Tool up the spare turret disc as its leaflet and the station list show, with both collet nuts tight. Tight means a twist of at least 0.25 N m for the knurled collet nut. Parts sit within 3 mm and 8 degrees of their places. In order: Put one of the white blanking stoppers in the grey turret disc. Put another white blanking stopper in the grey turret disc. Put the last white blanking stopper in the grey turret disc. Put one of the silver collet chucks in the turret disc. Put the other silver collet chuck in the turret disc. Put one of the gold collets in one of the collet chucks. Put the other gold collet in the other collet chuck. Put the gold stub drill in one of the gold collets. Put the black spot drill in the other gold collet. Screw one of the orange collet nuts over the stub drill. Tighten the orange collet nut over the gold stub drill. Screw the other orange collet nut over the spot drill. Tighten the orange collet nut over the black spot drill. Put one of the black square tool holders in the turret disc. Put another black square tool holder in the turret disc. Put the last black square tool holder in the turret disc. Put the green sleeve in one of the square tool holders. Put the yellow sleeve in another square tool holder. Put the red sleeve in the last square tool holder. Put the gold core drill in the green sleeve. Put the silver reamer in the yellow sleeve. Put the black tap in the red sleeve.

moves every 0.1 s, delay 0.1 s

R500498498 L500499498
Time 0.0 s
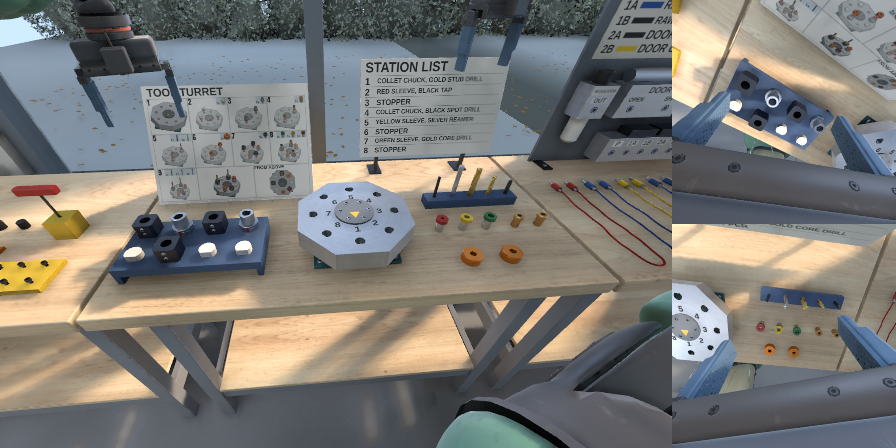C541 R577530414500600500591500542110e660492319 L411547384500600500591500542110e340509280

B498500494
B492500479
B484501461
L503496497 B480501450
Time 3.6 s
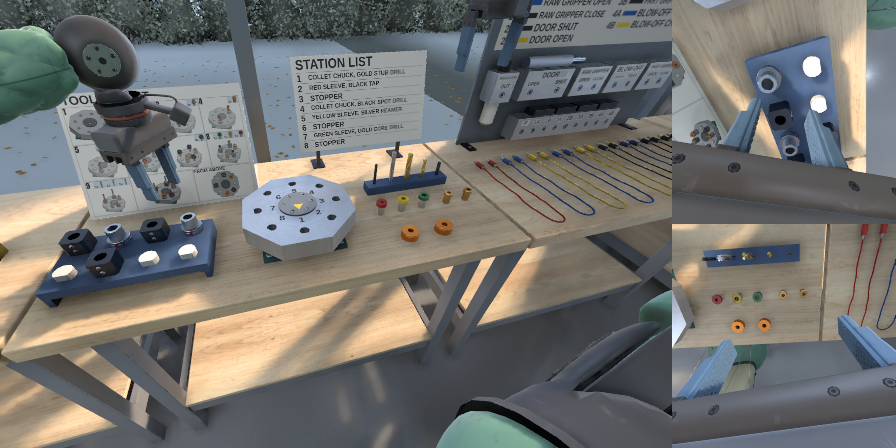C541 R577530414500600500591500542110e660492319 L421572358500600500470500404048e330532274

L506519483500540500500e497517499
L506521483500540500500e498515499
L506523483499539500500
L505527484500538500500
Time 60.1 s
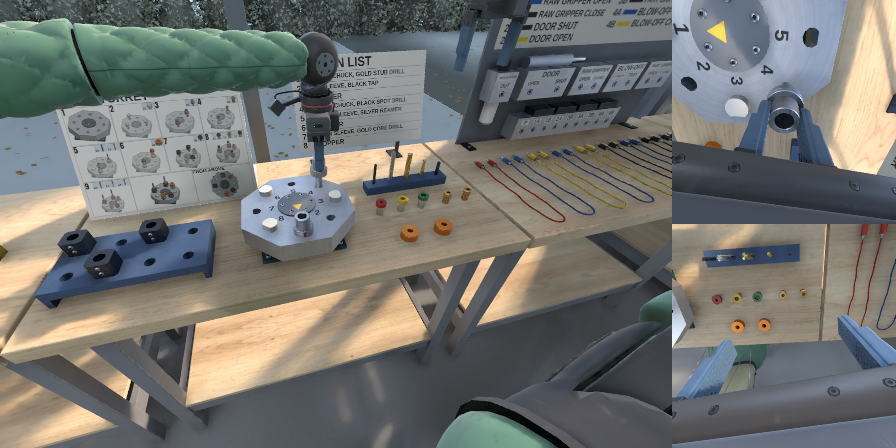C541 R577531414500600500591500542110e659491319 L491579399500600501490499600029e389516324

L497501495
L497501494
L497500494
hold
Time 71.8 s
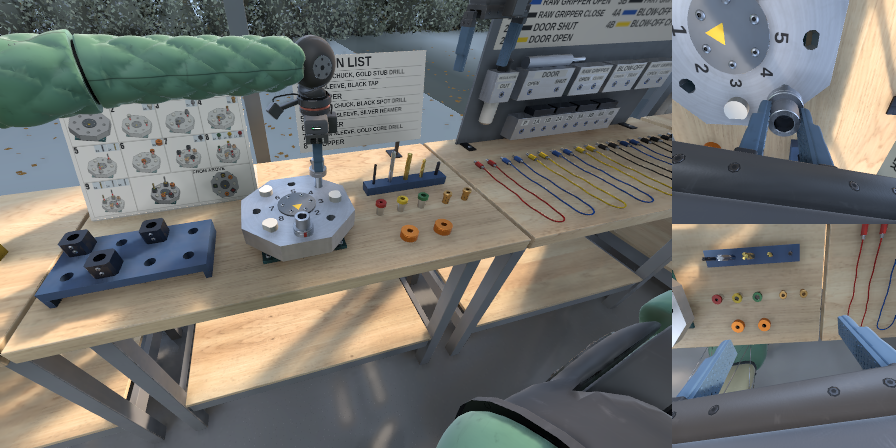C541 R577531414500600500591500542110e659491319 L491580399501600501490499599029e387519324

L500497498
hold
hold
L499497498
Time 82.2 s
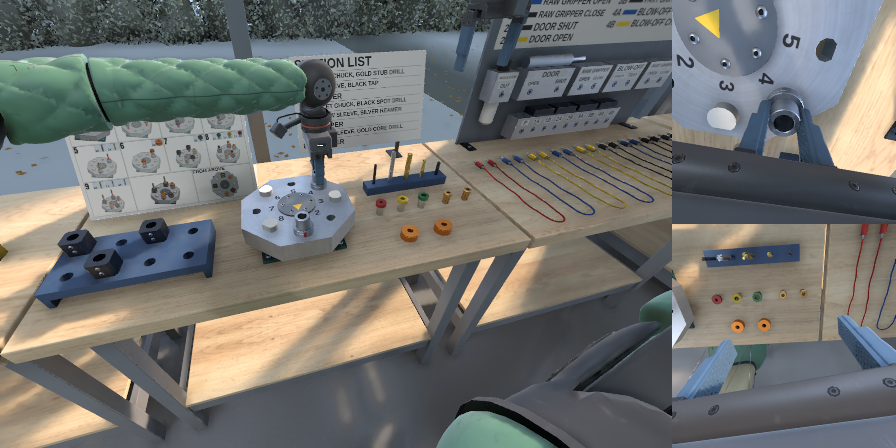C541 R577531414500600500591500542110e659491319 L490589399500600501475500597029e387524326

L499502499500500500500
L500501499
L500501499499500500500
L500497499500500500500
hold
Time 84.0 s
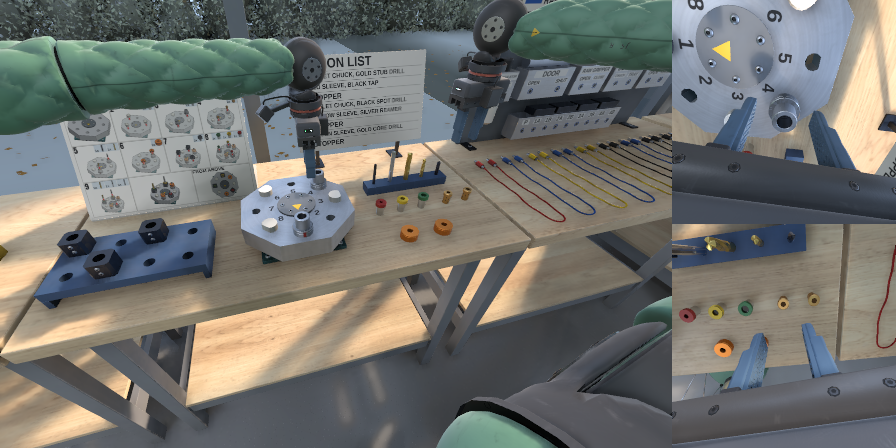C541 R577571408500600500593500536039e669515321 L483580396500600501487499599058e380521321

R501552495 L447498476500527500500e457512474
R502548496500501500500 L447500476499527500500e460511473
R502538497 L446501476499528500500e460513471
R501524497 L447502476500527500500e462514470
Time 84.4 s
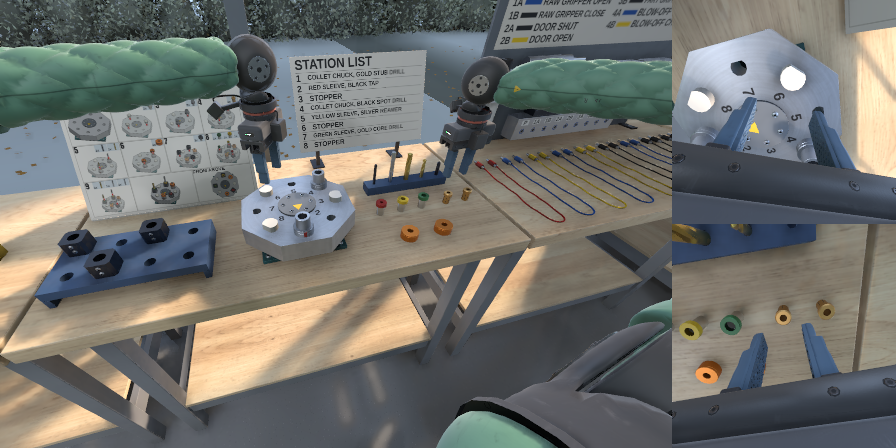C541 R578593407500600500594500534039e672527322 L462579386501600501525499597058e361523308

R501511497 L446503475500528500500e462514467
L446504475500527501500e465512466
L445505475499527501500
L448506476499527501500
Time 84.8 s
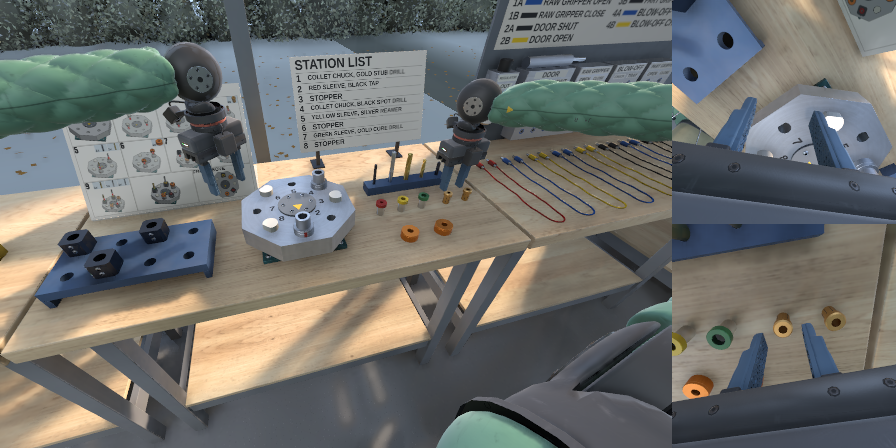C541 R578600407500600500594500534039e672530323 L440581377501600501560499580058e344527293

L447508477500527500500
L448509477500527500500e472515462
R501498498 L450510477500525500500e475512462
L456511479500523501500
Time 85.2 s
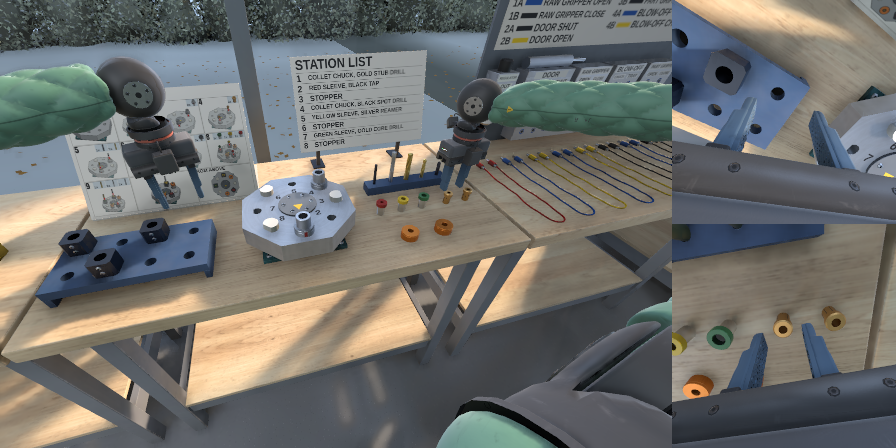C541 R578600407500600500594500534039e672530323 L419584367501600501586499551058e331533276

L468512485500517501500
L479510491499511500500
L489506495
hold
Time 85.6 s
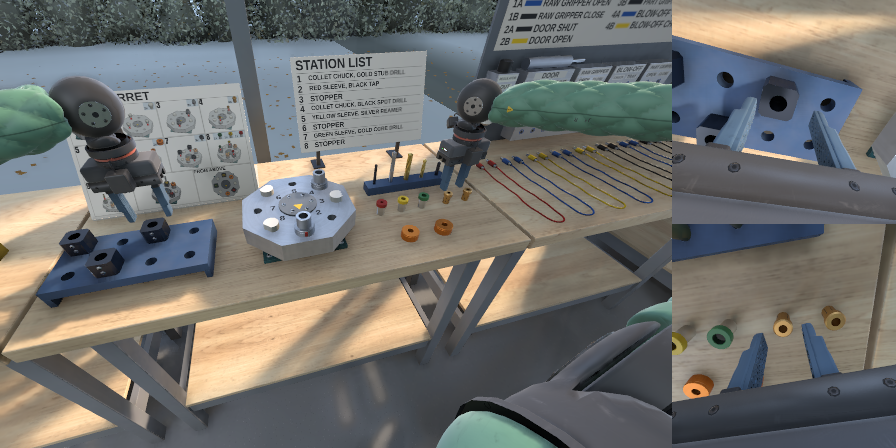C541 R579600407500600500594500534039e673530324 L405589361501600501596499528058e324537264

hold
hold
R500504498
R500509498
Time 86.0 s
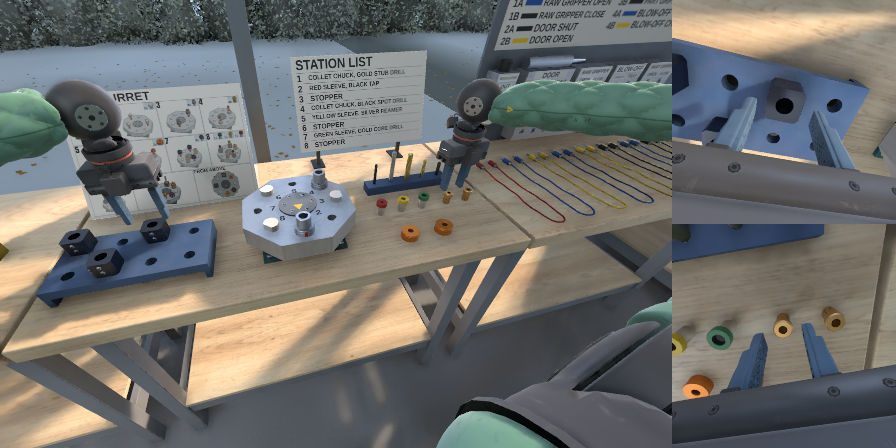C541 R578600407500600500594500534039e672530323 L404590361501600500596499527058e323538263

R500512497
R501509497 L500499499
R501506498
hold
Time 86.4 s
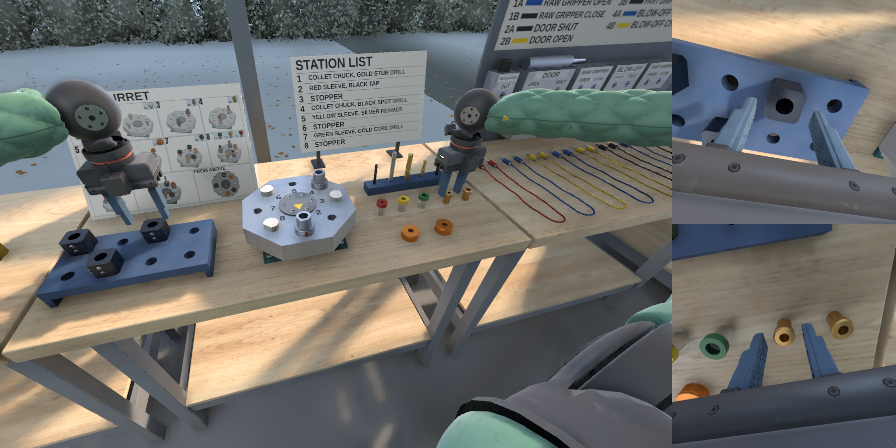C541 R578605407500600500594500534039e672531324 L404590361501600500596499527058e324538263

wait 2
R501498497500500500461
hold
R501499498
hold
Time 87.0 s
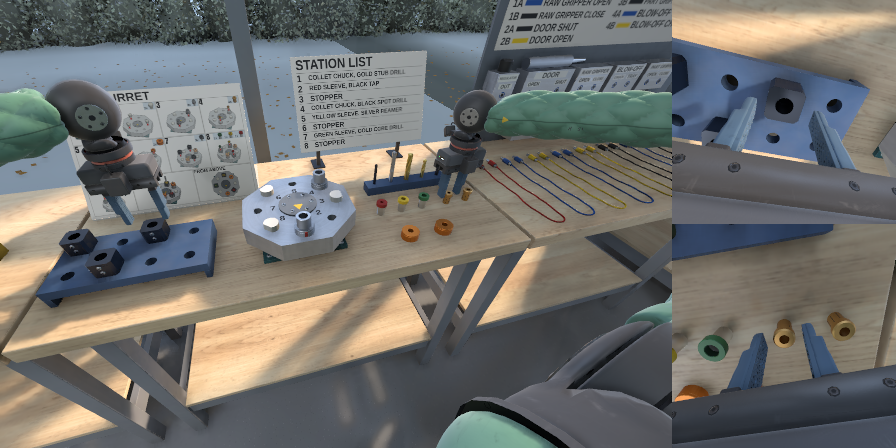C541 R578605407500600500594500534039e672531324 L404590361501600500596499527058e324538263

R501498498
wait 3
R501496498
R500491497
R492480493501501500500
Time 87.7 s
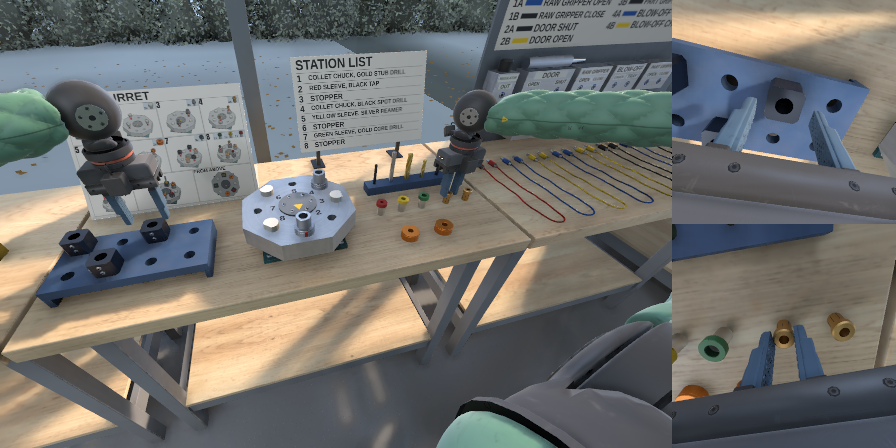C541 R578605407500600500594500534022e672531324 L404590361501600500596499527058e323538263

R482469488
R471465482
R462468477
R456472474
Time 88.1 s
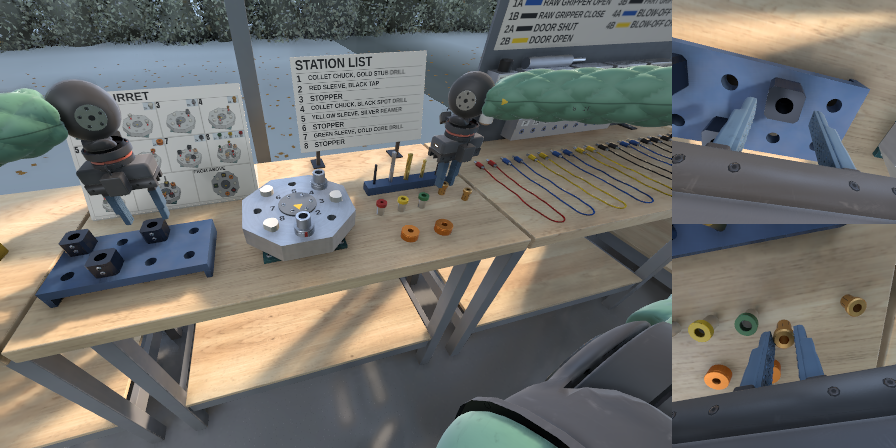C541 R569594403500600501594500533021e670523325 L404590361501600500596499527058e323538263

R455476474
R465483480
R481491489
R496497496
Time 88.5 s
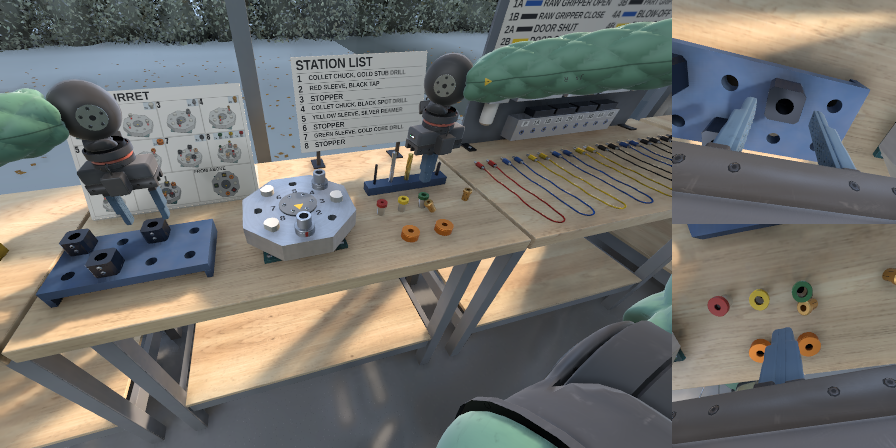C541 R554586394501600501594499534000e661505330 L405590361501600500596499527058e324538263

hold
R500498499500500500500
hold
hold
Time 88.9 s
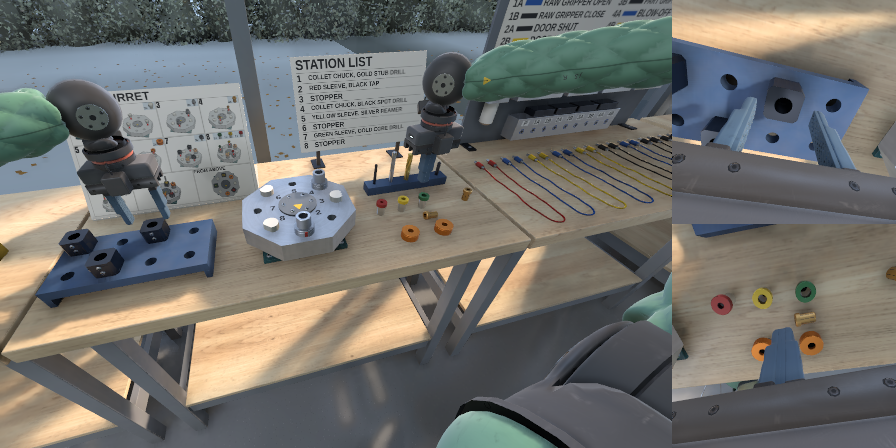C541 R553586394500600500594500534000e660504330 L404590361501600500596500527058e324538263

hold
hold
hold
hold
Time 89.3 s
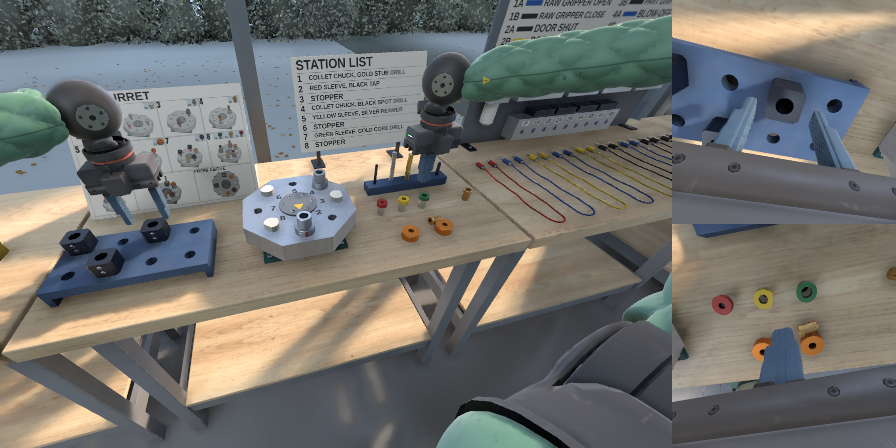C541 R554586394500600500594500534000e660504330 L405590361501600500596499527058e324538263

R507506493500498500540
R514514488500496500540
R521524483500494501540
R523530482500493500531
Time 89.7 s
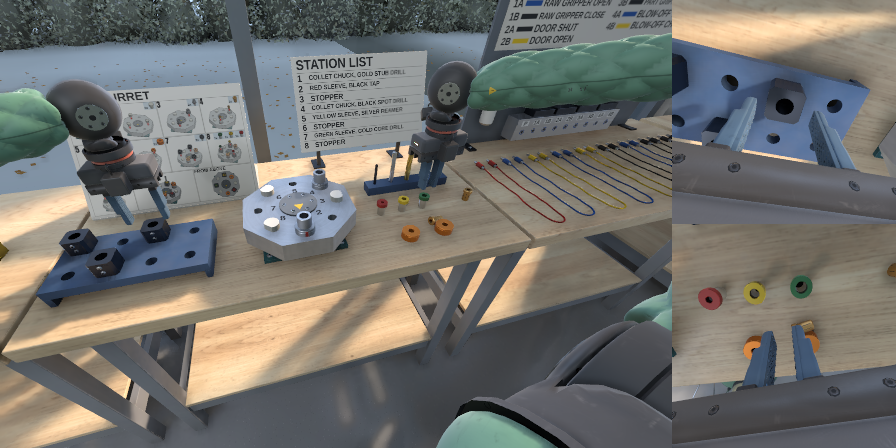C541 R557590391500600500593500537029e664509329 L405590361501600500596499527058e324538263

R520534484500494500500
R514533488500495499500
R508532492
R504529496
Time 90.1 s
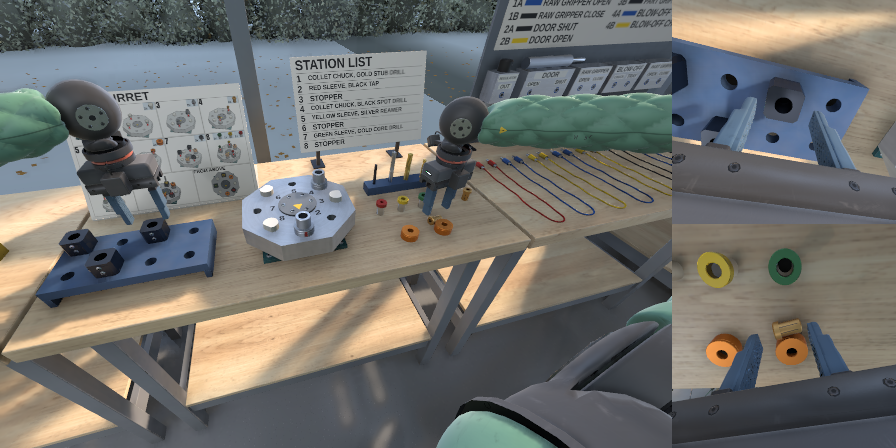C541 R564604386500600500589500545050e672530324 L404590361501600500596499527058e323538263

R502518498
hold
hold
hold
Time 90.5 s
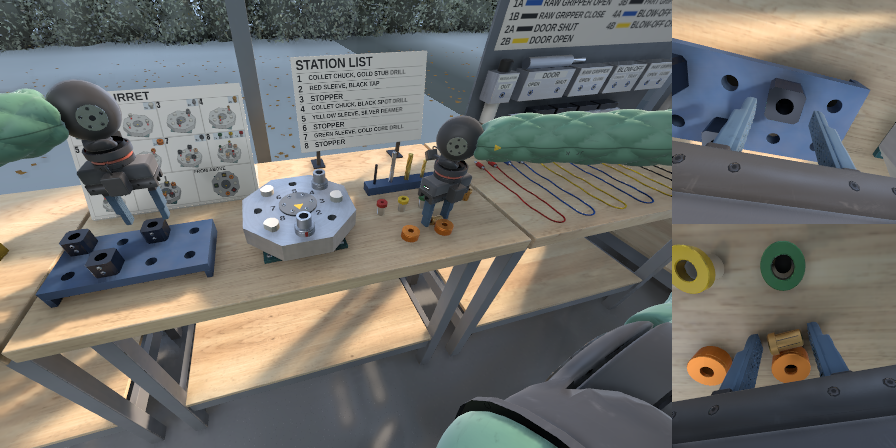C541 R564611386500600500589500545050e672533324 L404590361501600500596499527058e324538263

hold
R501499498500500500460
R501499498500500500460
R501499498500500500460
R502498498500500500465
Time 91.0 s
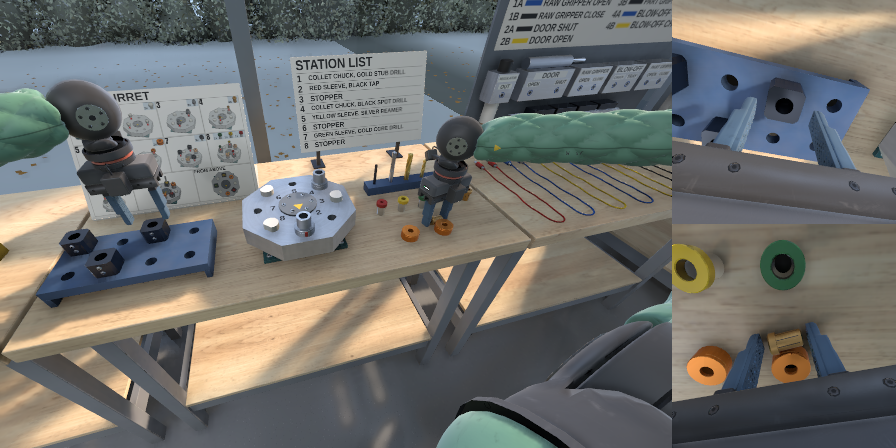C541 R564611386500600500589500545035e672533325 L404590361501600500596499527058e324538263

hold
hold
hold
hold
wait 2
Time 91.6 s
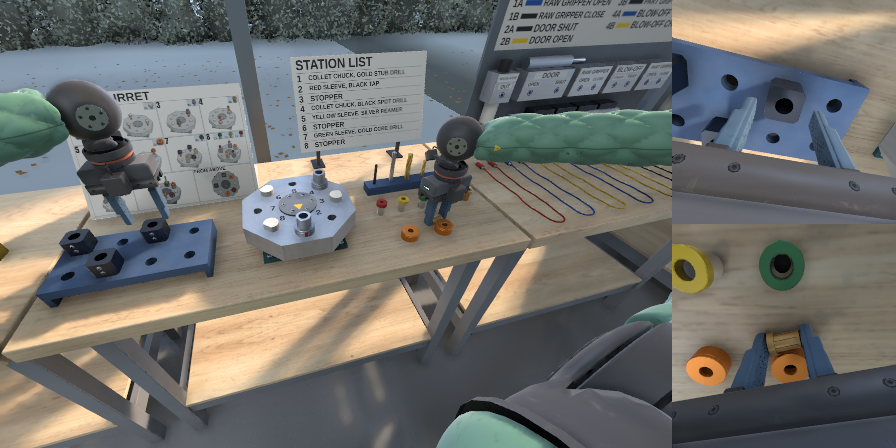C541 R564611386500600500589500545034e672533324 L404590361501600500596499527058e324538263

hold
hold
R502496497
R502496496
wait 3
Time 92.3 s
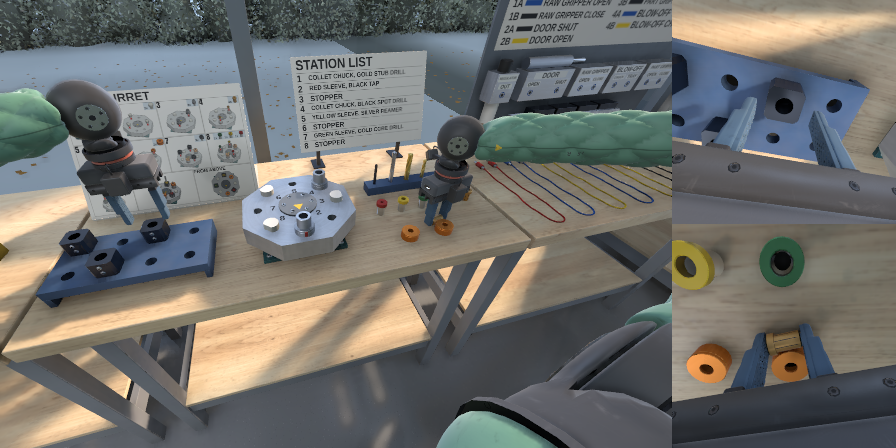C541 R565611385500600500589500545034e673533324 L404590361501600500596499527058e324538263

R503485498
R505473498
R510474499e503483491
R516485499e500470489
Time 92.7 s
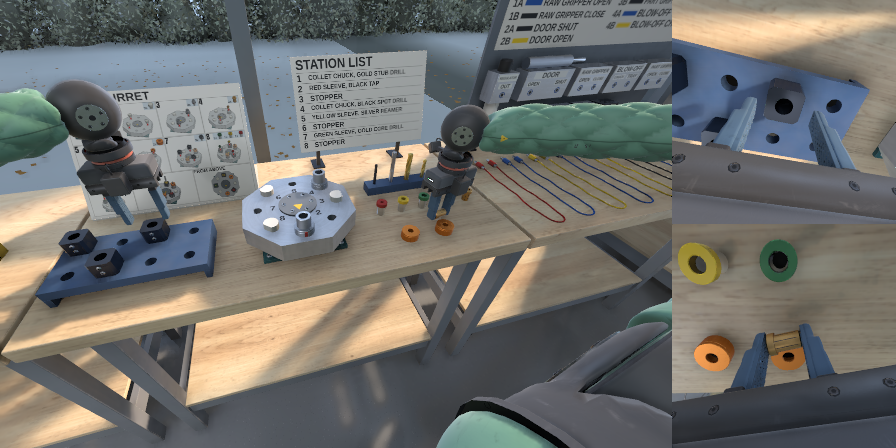C541 R565605385500600500589500545034e673532322 L404590361501600500596499527058e324538263

R520490500e499465487
R523491501
R529495502
R535501502
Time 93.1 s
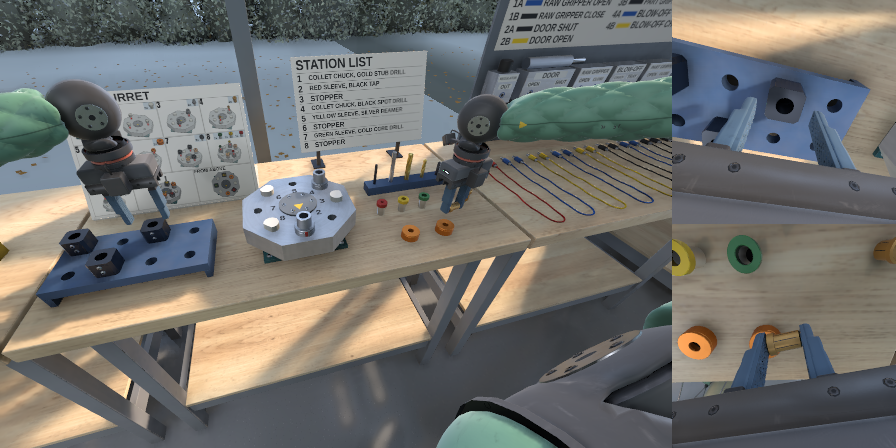C541 R574601386500600500589500545034e674517316 L404590361501600500596499527058e324538263

R535509502e505491483
R527515502e504502493
R514519500e503511503
R505517500
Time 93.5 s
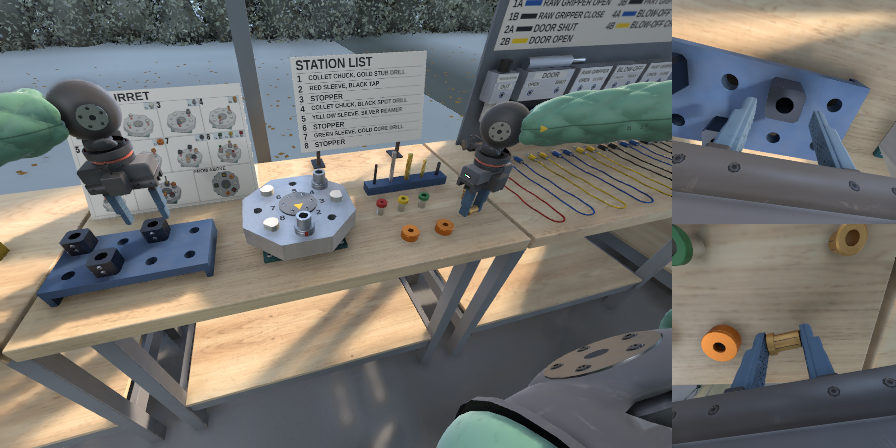C541 R586606388500600500589500545034e675510307 L404590361501600500596499527058e323538264

R500510499
R499503499
R499499498
hold
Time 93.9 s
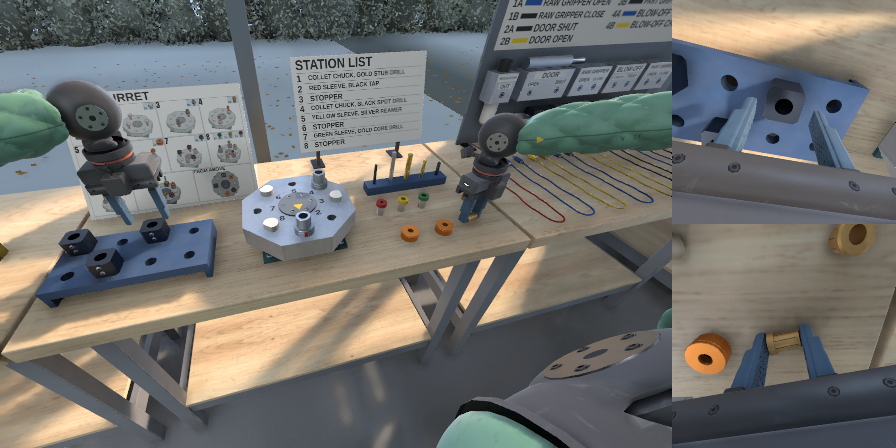C541 R587611388500600500589500545034e675512308 L404590361501600500596499527058e323538263

hold
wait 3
R499498499
hold
hold
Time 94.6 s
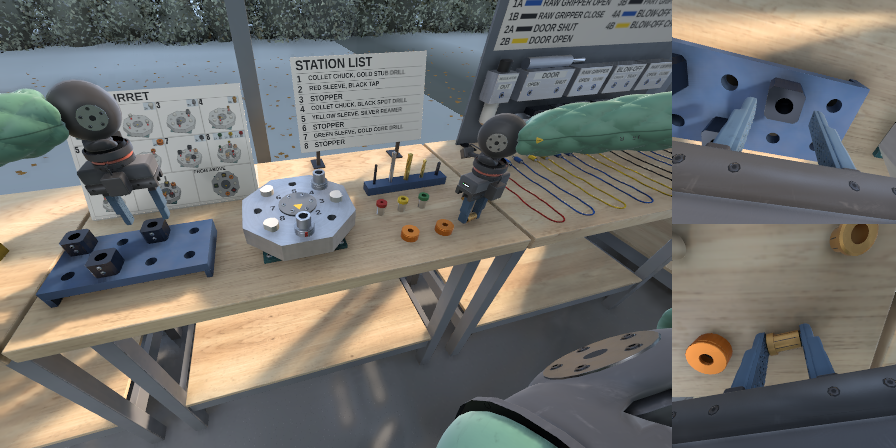C541 R586611388500600500589500545034e675512308 L404590361501600500596499527058e323538264

R499498499501500500510
hold
R500498499
hold
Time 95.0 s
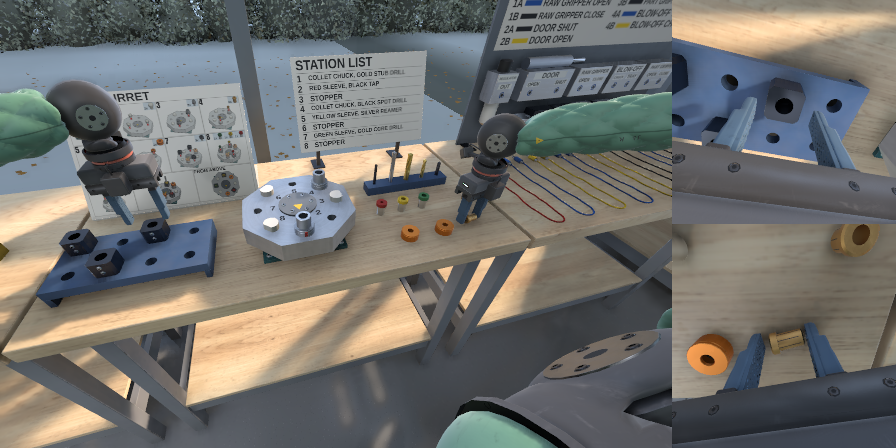C541 R586611388500600500589500545044e675512308 L404590361501600500596499527058e324538264

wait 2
R500497499
R500487499
R499473498500501500495
R498472498504510502500
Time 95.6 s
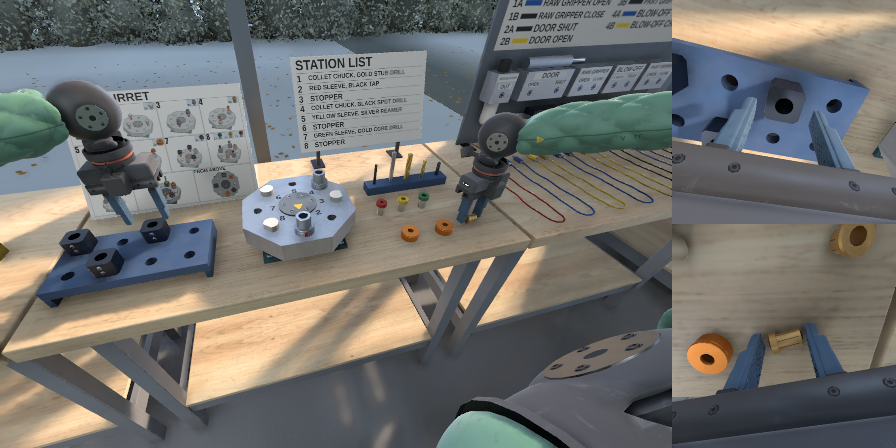C541 R586609388500600500589500545044e675511308 L404590361501600500596499527058e323538263

R496482499510523504500
R496493500515532504500
R496496501517535503500
R496496501517536501500
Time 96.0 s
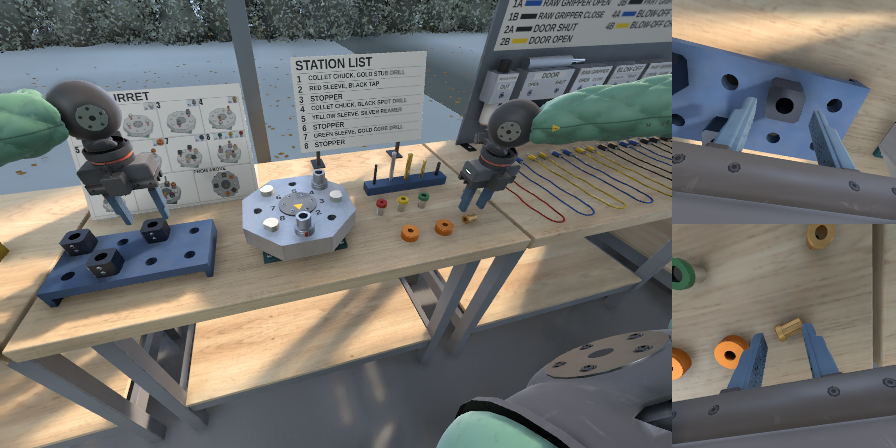C541 R585602388498599512598500519039e675504302 L404590361501600500596499527058e323538264

R497496500516535499500
R498496499516536496500
R500496499516535494500
R501497498515533493500
